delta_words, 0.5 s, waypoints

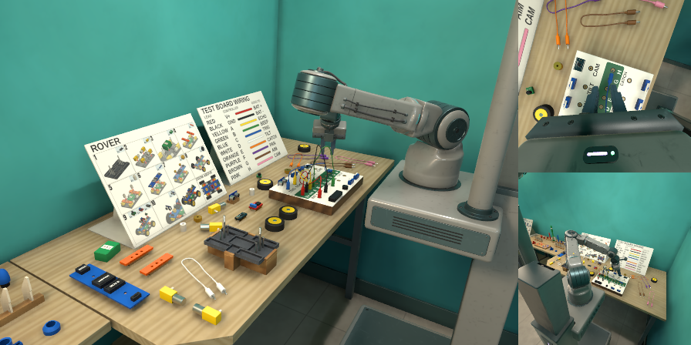R 256 476 1384, 7 93 37, 99 -1 -16, 21. Base. Camera 609, 1 38 93, 100 -2 0

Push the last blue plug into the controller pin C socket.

R right 17 down 44 away 19 tipaway 8 cw 20 tipright 3 B500500500
